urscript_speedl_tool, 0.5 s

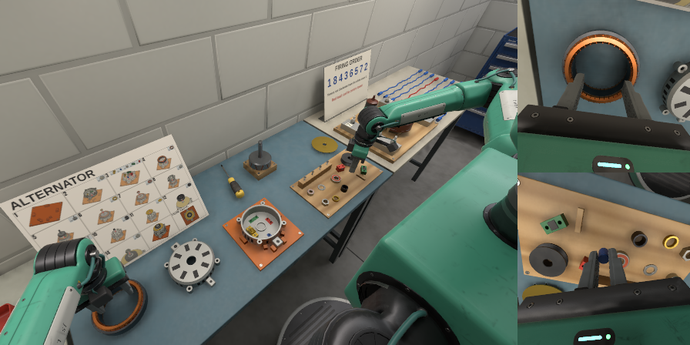R 364 631 657, 0 100 0, -42 0 -91, 15. L -346 637 195, 0 100 0, 77 0 64, 56. Base. Camera 700, 1 71 70, 100 -1 0

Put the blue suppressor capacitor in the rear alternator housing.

speedl(in_tool([-0.115, 0.236, -0.023, 0.00, 0.00, 0.25]), a=5) # right
rq_move(255) # right
speedl(in_tool([0.001, -0.001, 0.001, 0.00, 0.00, 0.00]), a=5) # left
rq_move(125) # left
set_base([0.000, 0.000, 0.000])
